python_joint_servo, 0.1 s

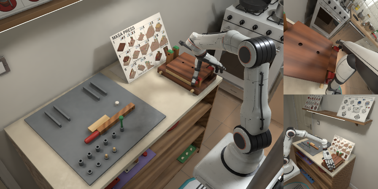R joints 23 16 107 -53 69 73, 507 -291 74, -6 15 -99, -15 -98 -14, 136, tips -4 -23 168, 38 204 138, 6 189 161, -24 192 148, -45 180 115. Torso joints 480. Base. Camera -72 761 1070, 51 -50 -71, -70 -72 1
arm.servo_j([0.405, 0.274, 1.864, -0.932, 1.206, 1.278])
arm.gripper.move(0.136)
arm.move_thumb(-0.004, -0.023, 0.168)
arm.move_index(0.038, 0.204, 0.138)
arm.move_middle(0.006, 0.189, 0.161)
arm.move_ring(-0.024, 0.192, 0.148)
arm.move_little(-0.045, 0.180, 0.115)
torso.move(0.480)
base.move(0.000, 0.000, 0.000)

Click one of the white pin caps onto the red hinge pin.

arm.servo_j([0.403, 0.279, 1.871, -0.933, 1.193, 1.293])
arm.move_thumb(-0.004, -0.022, 0.168)
arm.move_middle(0.006, 0.191, 0.160)
arm.move_ring(-0.024, 0.194, 0.148)
arm.move_little(-0.044, 0.180, 0.115)
